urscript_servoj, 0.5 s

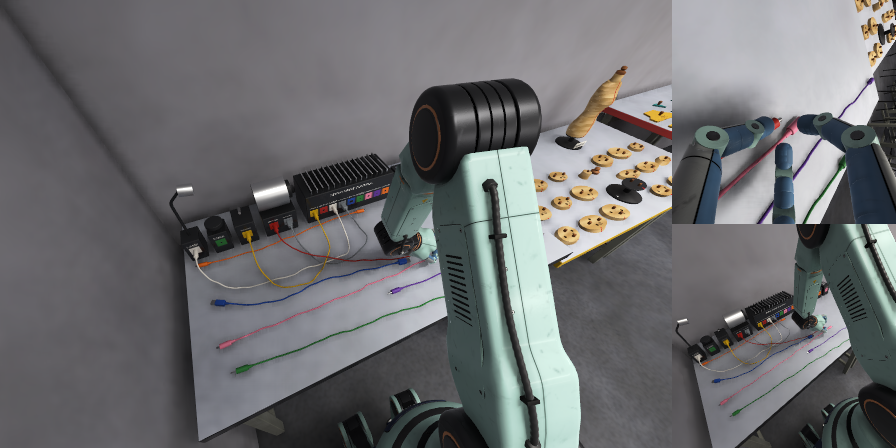R joints 12 33 125 81 -43 43, 389 -271 40, 13 -74 -66, -80 -47 37, 25, tips 0 -19 147, 20 11 147, -17 9 147. Torso joints 255. Base. Camera 47 181 681, 62 -24 -75, -37 -93 0
servoj([0.2108, 0.5770, 2.1730, 1.4111, -0.7565, 0.7453])
rq_move(210)
set_thumb([0.000, -0.019, 0.147])
set_index([0.020, 0.011, 0.147])
set_middle([-0.017, 0.009, 0.147])
set_torso([0.255])
set_base([0.000, 0.000, 0.0000])

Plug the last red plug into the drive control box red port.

servoj([0.1863, 0.6388, 2.0024, 1.7743, -0.8357, 0.5820])
set_middle([-0.017, 0.010, 0.147])
set_base([0.000, 0.000, -0.0002])
